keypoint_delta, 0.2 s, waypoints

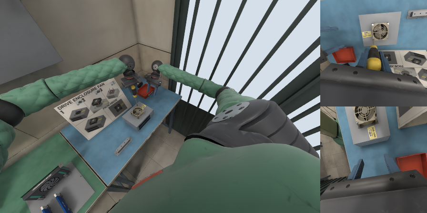R -71 607 653, -25 91 -34, -81 0 58, 60. L -181 508 551, 0 100 0, -79 0 -61, 29. Base. Head -38 50. Camera 770, 0 77 64, 100 0 0

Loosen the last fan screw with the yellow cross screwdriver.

R500500500 L498500500519499525481499473 B500500500
